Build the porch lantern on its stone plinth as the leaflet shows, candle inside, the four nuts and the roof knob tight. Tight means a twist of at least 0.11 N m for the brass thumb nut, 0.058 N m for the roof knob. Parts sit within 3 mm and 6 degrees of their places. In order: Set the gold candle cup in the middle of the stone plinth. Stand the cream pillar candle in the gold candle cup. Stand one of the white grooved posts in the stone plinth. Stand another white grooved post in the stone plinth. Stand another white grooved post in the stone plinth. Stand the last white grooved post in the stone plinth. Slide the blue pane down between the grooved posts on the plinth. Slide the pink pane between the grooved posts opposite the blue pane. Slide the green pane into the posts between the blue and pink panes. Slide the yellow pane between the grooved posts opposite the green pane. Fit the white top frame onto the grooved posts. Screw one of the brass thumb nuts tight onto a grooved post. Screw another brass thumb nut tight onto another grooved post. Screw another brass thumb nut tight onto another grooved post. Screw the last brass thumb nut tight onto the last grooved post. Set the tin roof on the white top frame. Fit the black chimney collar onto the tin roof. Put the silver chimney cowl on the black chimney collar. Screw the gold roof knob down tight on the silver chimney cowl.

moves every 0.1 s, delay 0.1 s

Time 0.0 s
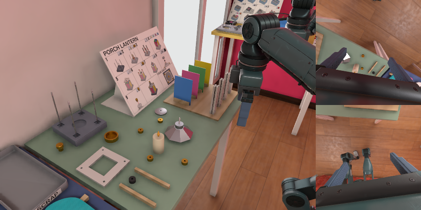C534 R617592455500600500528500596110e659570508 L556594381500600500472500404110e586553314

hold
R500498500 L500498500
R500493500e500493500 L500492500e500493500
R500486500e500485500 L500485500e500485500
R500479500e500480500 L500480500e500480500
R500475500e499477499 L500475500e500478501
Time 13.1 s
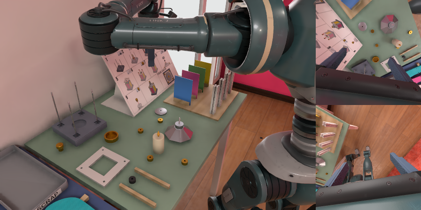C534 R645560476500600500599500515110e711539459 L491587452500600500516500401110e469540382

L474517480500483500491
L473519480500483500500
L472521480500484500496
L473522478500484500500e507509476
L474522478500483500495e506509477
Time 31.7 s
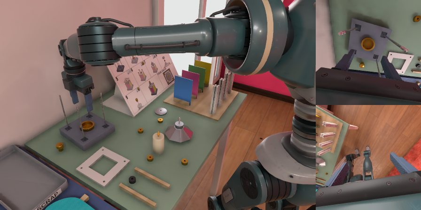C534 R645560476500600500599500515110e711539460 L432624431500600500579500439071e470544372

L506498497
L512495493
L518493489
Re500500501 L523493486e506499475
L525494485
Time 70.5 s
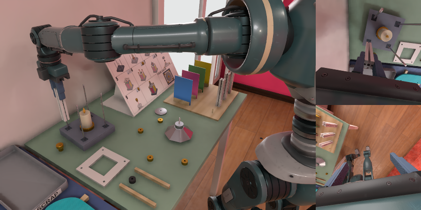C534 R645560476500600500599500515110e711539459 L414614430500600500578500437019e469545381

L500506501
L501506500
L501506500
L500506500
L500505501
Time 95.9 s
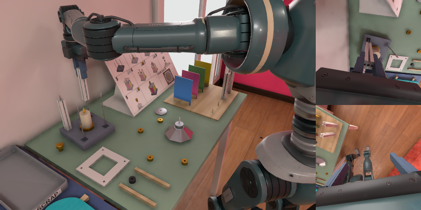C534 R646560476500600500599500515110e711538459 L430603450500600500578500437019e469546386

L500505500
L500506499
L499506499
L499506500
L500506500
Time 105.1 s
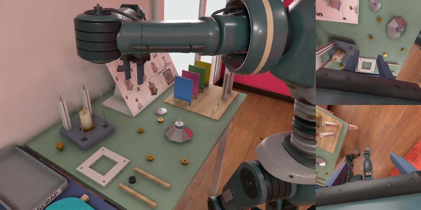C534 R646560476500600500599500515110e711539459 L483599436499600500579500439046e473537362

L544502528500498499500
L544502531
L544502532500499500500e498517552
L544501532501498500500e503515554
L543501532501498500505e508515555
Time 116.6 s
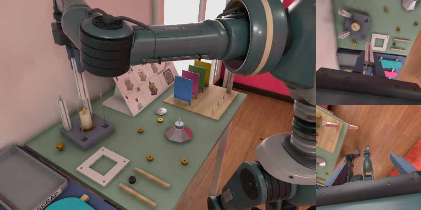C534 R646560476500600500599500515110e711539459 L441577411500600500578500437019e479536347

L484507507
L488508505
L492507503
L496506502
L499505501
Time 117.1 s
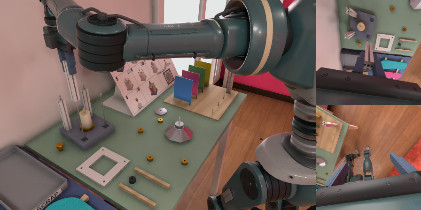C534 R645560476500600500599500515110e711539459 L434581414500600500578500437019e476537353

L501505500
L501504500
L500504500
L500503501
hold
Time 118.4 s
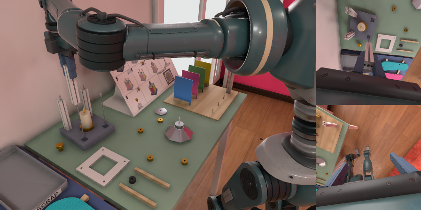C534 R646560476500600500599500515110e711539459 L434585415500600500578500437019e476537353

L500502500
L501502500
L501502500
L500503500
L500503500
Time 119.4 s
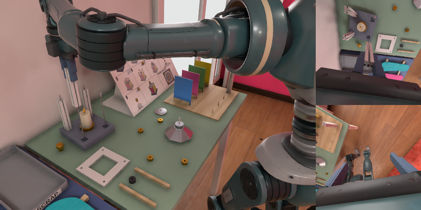C534 R646560476500600500599500515110e711539459 L434587415499600500578500437019e476537353

L500502500
hold
hold
L500501500
hold
L500502500
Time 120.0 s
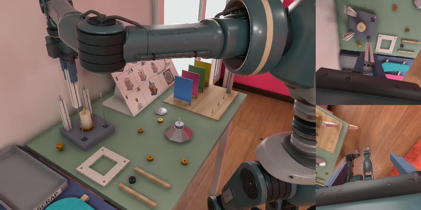C534 R646560476500600500599500515110e711539459 L434588415499600500578500437019e476538353

L500503500
L500504500
L500504500
L500504499
L500504499
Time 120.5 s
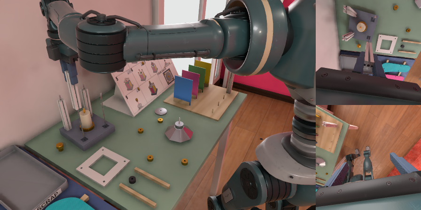C534 R646560476500600500599500515110e711539459 L434590415500600500578500437019e476537353

L500504500
L500504500
L500504500
L500505500
L500505500
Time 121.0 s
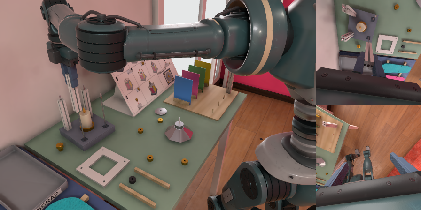C534 R646560476500600500599500515110e711539459 L434592415500600500578500437019e476537353

L500504500
L500504500
L500504500
L500505500
L500505499
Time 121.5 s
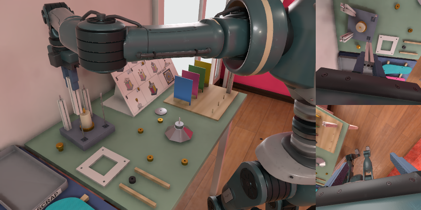C534 R646560476500600500599500515110e711539459 L434595415500600500578500437019e476537353

L500505500
L500504500
L500505500
L500505500
L500505500
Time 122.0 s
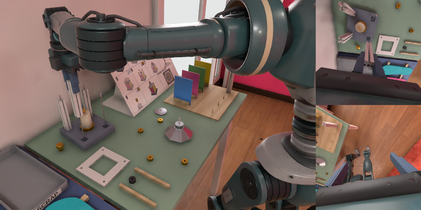C534 R646560476500600500599500515110e711539459 L434597414500600500578500437019e476537353

L500505500
L500505500
L500505500
L500506500
L500506501
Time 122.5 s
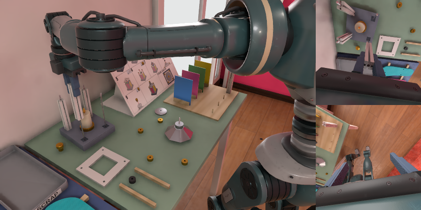C534 R645560476500600500599500515110e711539459 L434600414500600500578500437019e476537353

L500506500
L500506500
L500505500
L500505500
L500505500
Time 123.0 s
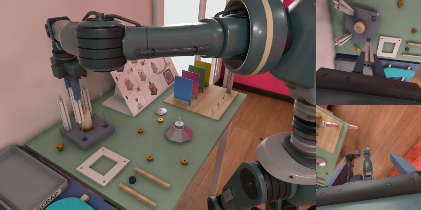C534 R646560476500600500599500515110e711539459 L434604415500600500578500437019e476537353

L500505500
L501505500
L501505500
L500506500
L500506499
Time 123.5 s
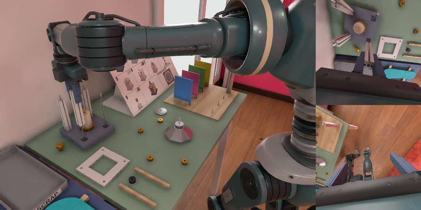C534 R645560476500600500599500515110e711539459 L434606415499600500578500437019e476537354

L500506499
L500506500
L500506500
L500506500
L500506500
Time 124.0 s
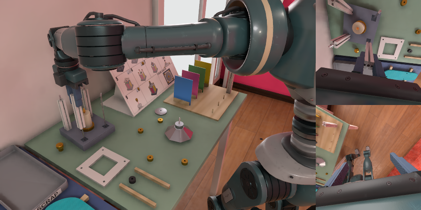C534 R646560476500600500599500515110e711539459 L434610414499600500578500437019e475538354

L501506501
L501506501
L500506500
L500507500
L500507499
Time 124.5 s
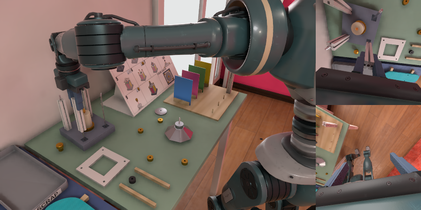C534 R645560476500600500599500515110e711539459 L434613415499600500578500437019e475538355

L500506499
L500506499
L500507500
L500507500
L500506500
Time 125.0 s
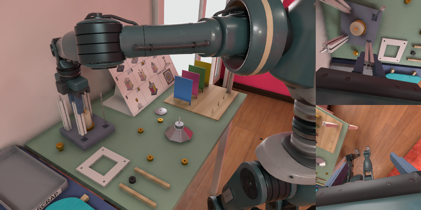C534 R646560476500600500599500515110e711539459 L434617414500600500578500437019e475538356

L500506500
L500507500
L500507500
L500505500
L500504500
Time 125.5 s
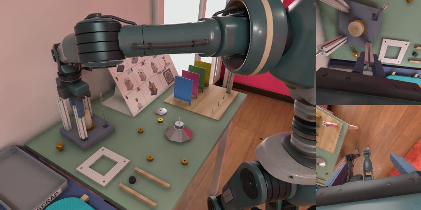C534 R645560476500600500599500515110e711539459 L434621414500600500578500437019e474538358

hold
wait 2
L500500500
L500501500
L500502500
L500502500
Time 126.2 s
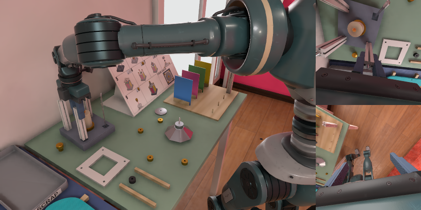C534 R646560476500600500599500515110e711539459 L434622414500600500578500437019e474539358

L500502500
L500502500
L500502500
L501502500
L500502500
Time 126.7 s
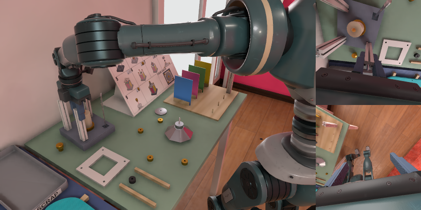C534 R645560476500600500599500515110e711539459 L434624414500600500578500437019e474539358

L500502500
L500502500
hold
L500502500
L500502500
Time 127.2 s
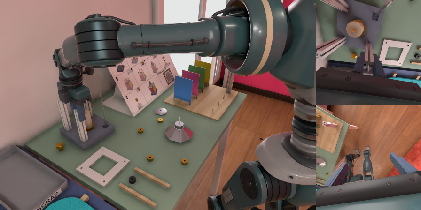C534 R645560476500600500599500515110e711539459 L434625414500600500578500437019e474539359

L500502500
L500502500
L500502500
hold
L500503500
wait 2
L500503500500500500516
hold
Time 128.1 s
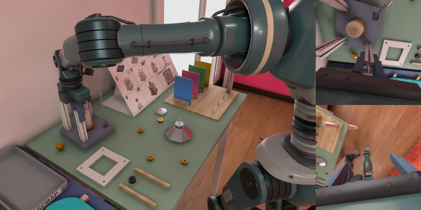C534 R646560476500600500599500515110e711539459 L434625414500600500578500437019e473539359

hold
hold
hold
hold
L500498500e500503498
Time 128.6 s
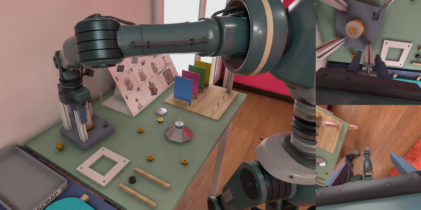C534 R646560476500600500599500515110e711539459 L434626414500600500578500437035e473539359

L500496500
L500494500
L501493500
L500491501
L500489500
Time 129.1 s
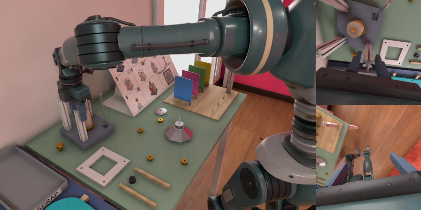C534 R645560476500600500599500515110e711539459 L434623415500600500578500437035e474539358

L500488499
L500487499500500500505
L500486499
L500485500
L500484500
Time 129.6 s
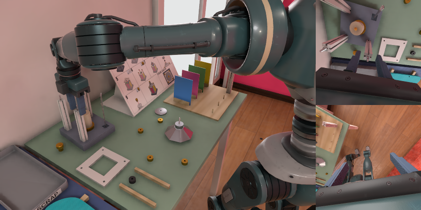C534 R646560476500600500599500515110e711539459 L434616414499600500578500437040e475538356

L500483500
L500485500
L500490501
L500495501500500499505
hold
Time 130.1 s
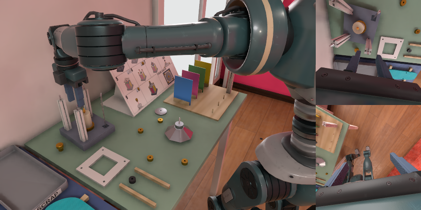C534 R646560476500600500599500515110e711539459 L434608414500600500578500437041e476537354

L500500500500501500497
hold
L500500500500500500500
L500500500500500500507
hold
hold
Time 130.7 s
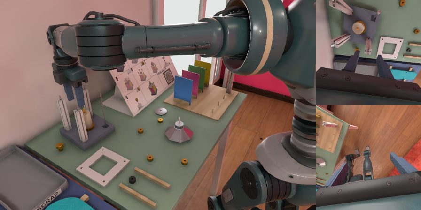C534 R646560476500600500599500515110e711539459 L434608414500600500577500437045e476537354

hold
hold
L507496507e500504499
L516491515
L523486522
L528483525
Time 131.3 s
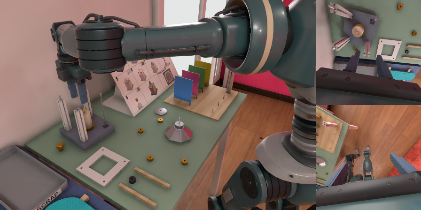C534 R645560476500600500599500515110e711538459 L437606418500600500577500437042e475538354

L530485526
L531489525
L532493526
L532496525
L534499525
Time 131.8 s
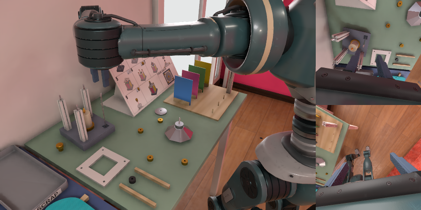C534 R646560476500600500599500515110e711538459 L454599432500600500577500437042e473539359

L535500526500499500500
L535501527
L537502528500499499504
L539502527
L540501527500499500500
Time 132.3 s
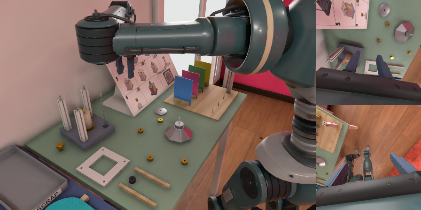C534 R646560476500600500599500515110e711538459 L474599447500600500578500438047e470541372

L541501526
L541501525501499500500
L542501525e501505537
L542500526500498499500
L542499526
